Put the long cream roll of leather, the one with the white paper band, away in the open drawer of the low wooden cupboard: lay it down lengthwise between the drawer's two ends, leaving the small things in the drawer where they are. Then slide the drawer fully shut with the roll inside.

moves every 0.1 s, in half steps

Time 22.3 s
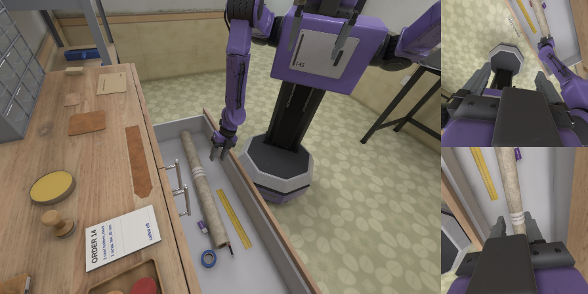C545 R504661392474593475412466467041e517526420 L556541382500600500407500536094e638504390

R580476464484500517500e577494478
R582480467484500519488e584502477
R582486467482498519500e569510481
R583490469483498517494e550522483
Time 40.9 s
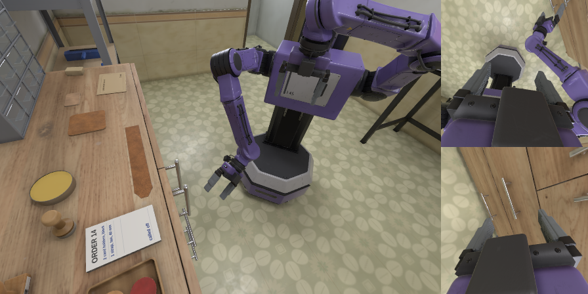C545 R500672356441557443438423487094e506569421 L556573382499600500407500536094e638536390

done
